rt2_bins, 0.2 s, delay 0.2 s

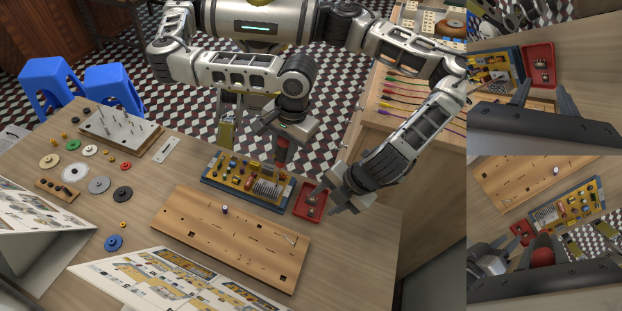R 405 126 170, 0 -1 -100, -45 -89 1, 29. L 441 248 50, -7 -34 -94, 52 79 -32, 50. Base. Camera 838 124 673, -61 -17 -77, -24 97 -2

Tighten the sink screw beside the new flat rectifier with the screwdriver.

0 128 127 130 128 127 133 254 128 128 128 128 128 128 139 128 128 128
